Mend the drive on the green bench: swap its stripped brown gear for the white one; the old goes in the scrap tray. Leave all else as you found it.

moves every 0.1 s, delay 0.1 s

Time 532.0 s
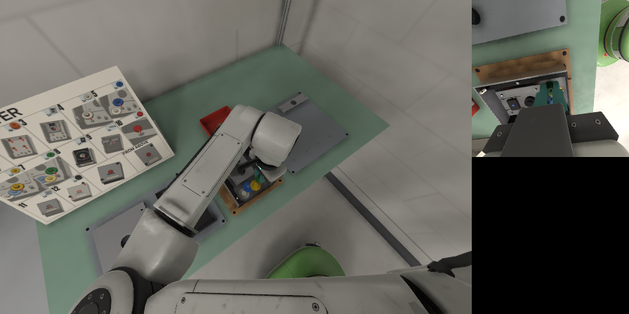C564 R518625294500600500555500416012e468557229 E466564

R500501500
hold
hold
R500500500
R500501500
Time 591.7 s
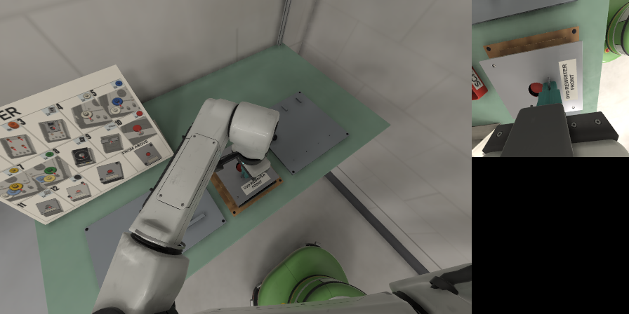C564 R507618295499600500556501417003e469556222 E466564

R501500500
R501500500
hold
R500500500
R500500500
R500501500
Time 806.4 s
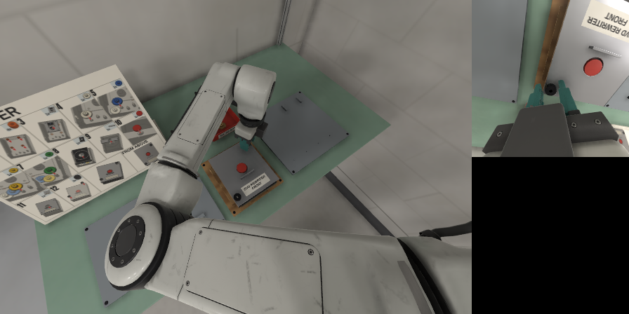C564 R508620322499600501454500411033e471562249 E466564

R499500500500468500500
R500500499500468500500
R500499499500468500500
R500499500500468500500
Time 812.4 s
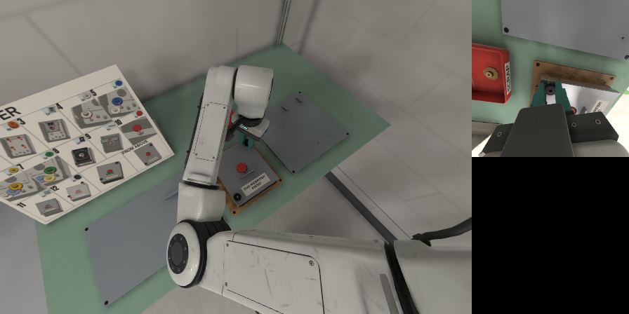C564 R508620322499600499578501437021e482579247 E466564

R500500500500541500500
R500500500499541500500
R500500500499541500500
R500500500500542500500
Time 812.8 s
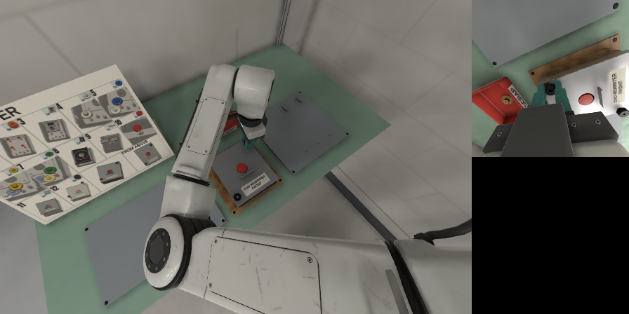C564 R508620322499600500529500404021e476572248 E466564

R500499500500542500500
R500499500500541500500
R500499500500541500500
R500499500500541500500
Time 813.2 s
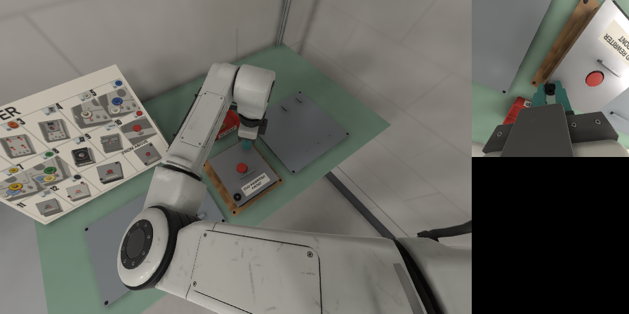C564 R508620322499600500470500405021e472564249 E466564

R500499500500541500500
R501500500500542500500
R501500500500542500500
R501500500500541500500
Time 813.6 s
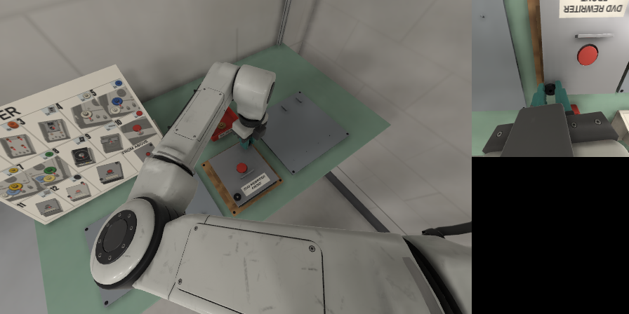C564 R507620322499600501421500438021e469557250 E466564

R500499500500532500500
R500499500500517500500
hold
hold
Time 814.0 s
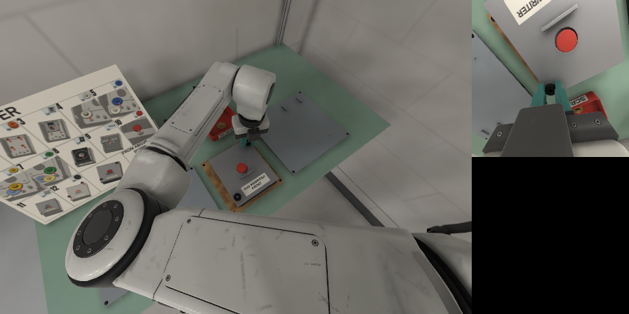C564 R507620323500600501402500478021e467553251 E466564

R500500500500500500515
R500500500500500500512
hold
hold
hold
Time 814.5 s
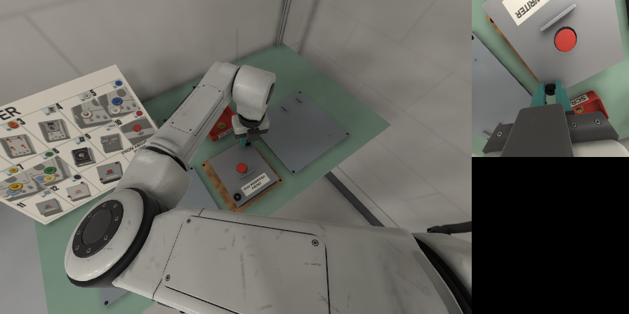C564 R507620323500600501402500479026e467552251 E466564

hold
hold
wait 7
R500499500500493500500
R500499500500481500500
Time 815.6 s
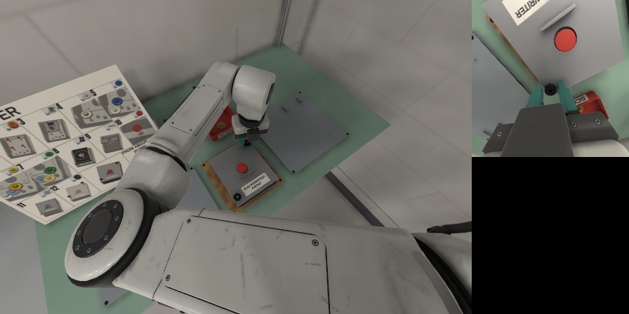C564 R507620323500600501402500478033e467553251 E466564

R500500500500471500500
R501500500500468500500
R500500500500468500500
R500500499500468500500
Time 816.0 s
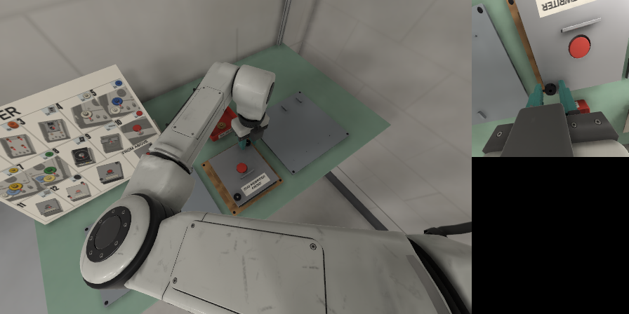C564 R507620323500600501416500446033e468556250 E466564

R500500500500468501500
R501500500500468501500
R501499500500468500500
R500499500500468500500
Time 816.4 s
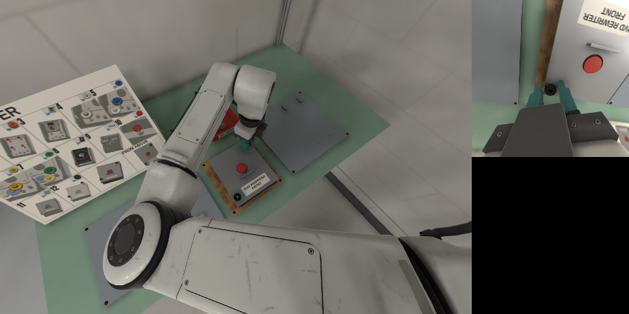C564 R508620322499600501449500414033e471562249 E466564

R500500500500468500500
R500500500500468500500
R500500500500468500500
R500499499500468500500
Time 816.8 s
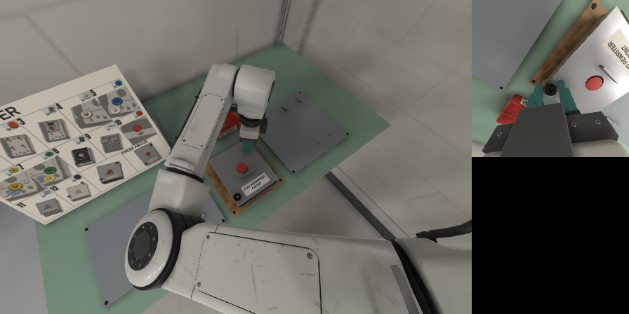C564 R508620322499600500493500400033e474568248 E466564

R500500499500468501500
R500500500500468501500
R500500500500468500500
R500500500500468500500
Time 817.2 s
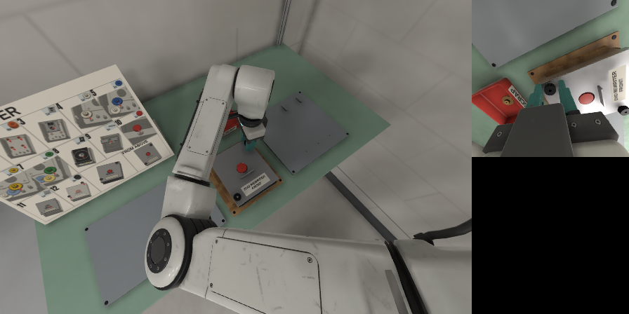C564 R508620322498600500539500408033e478574247 E466564

R500500500500468500500
R500500500500468500500
R500499500500468500500
R501499500500468500500
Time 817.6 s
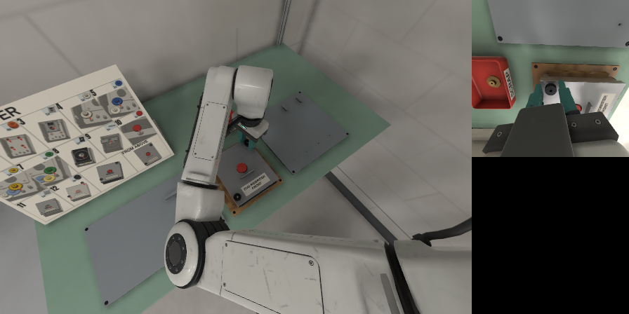C564 R508620322499600499576500435033e483580247 E466564

R501500500500468500500
R500500500500468500500
R500500500500469500500
R500500499499469501500
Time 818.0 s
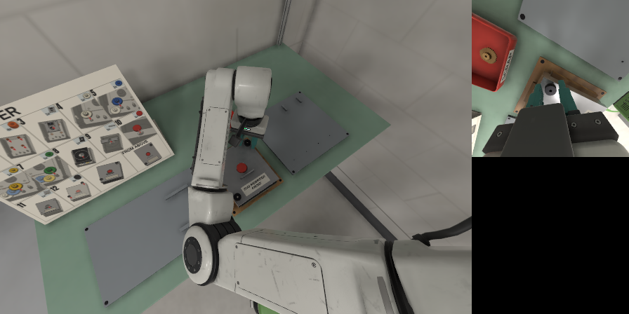C564 R508620322500600499597500476033e488587247 E466564

R501500500499468501500
R501499500500475500500
R500499500500487500500
hold
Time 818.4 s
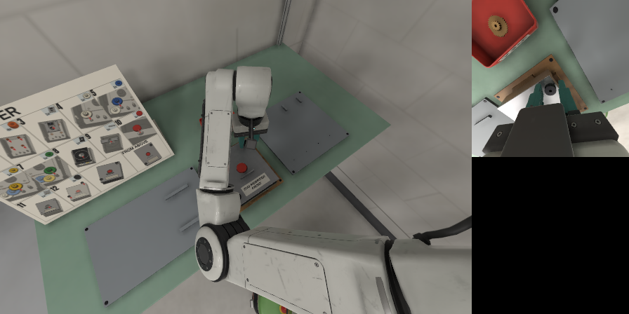C564 R508620323500600498598500519033e492590247 E466564

hold
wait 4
R500500500500500500496
hold
hold
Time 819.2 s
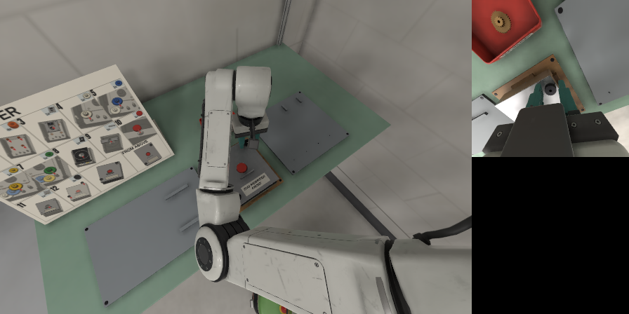C564 R508620323500600498598501522033e492590247 E466564

hold
R500499500500500500496
hold
R500500500500500500496
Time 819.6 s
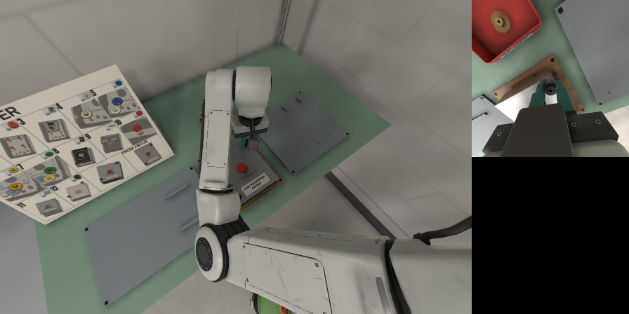C564 R508620323500600498598500522025e492590247 E466564

hold
R500500500500500500496
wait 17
R500500499500509500500
R500500500500525500500
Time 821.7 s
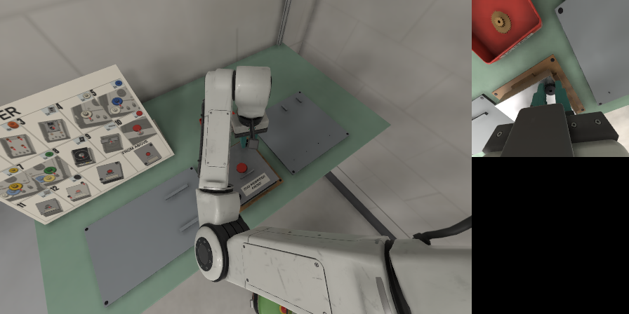C564 R508620323500600498598500522021e492590247 E466564

R500500500500537500500
R500500500500541500500
R500500500500542500500
R500500500500542500500
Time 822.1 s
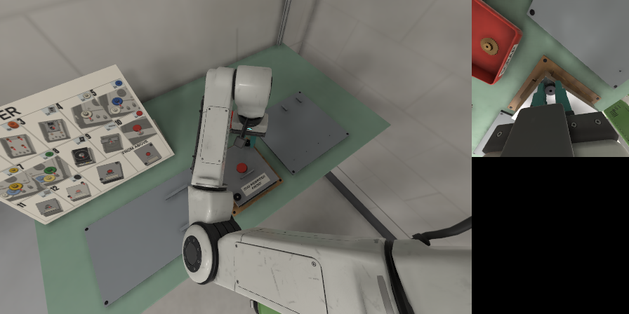C564 R508620322499600498597500477021e487585247 E466564

R500500500500541500500
R500500500500541500500
R500500500500541500500
R500500500500542500500
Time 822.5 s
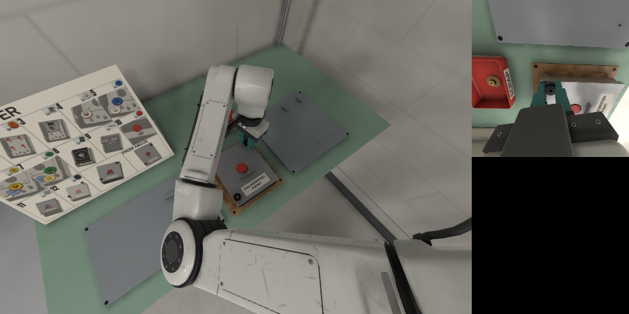C564 R508620322499600499567500426021e480577247 E466564

R500500500500542500500
R500500500500541500500
R500500500500541500500
R501500500500541500500
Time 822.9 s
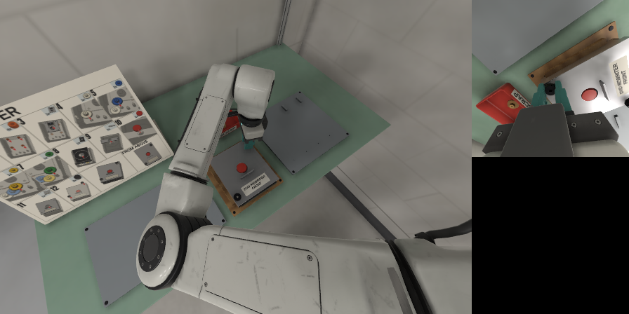C564 R508620322498600500514500401021e475570248 E466564

R501500500500541500500
R500500500500542500500
R500500499500542500500
R500500499500541500500
